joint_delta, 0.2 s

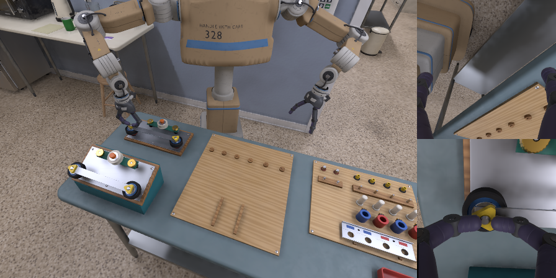R joints 72 72 -97 106 -69 -12 54, 289 -448 951, 0 0 -100, 37 93 0, 10, tips 0 -14 128, 0 13 129. L joints 30 65 -41 116 -78 -15 -33, 292 341 965, 9 -24 -97, 94 34 0, 126, tips 0 75 146, 0 -74 147. Torso joints 658. Base. Camera 1078 -120 1653, -70 3 -71, 4 100 0

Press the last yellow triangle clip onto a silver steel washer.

R500501501500498501499502t500499503i500501501 L501500500501499500501500
